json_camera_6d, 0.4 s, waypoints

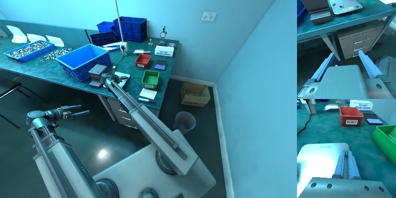R -204 -196 899, 39 -26 88, 89 36 -29, 10. L -473 74 718, 40 -11 91, 85 41 -32, 80. Camera 614, 0 -62 -78
{"right": {"position": [-0.204, -0.196, 0.899], "rotation": [0.246, -0.896, -0.370, 0.886, 0.363, -0.289], "gripper": 0.010}, "left": {"position": [-0.473, 0.074, 0.718], "rotation": [0.335, -0.906, -0.258, 0.854, 0.408, -0.323], "gripper": 0.080}}

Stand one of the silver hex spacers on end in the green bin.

{"right": {"position": [-0.203, -0.198, 0.897], "rotation": [0.247, -0.896, -0.369, 0.886, 0.363, -0.289], "gripper": 0.008}, "left": {"position": [-0.473, 0.072, 0.714], "rotation": [0.335, -0.906, -0.259, 0.854, 0.408, -0.323], "gripper": 0.080}}
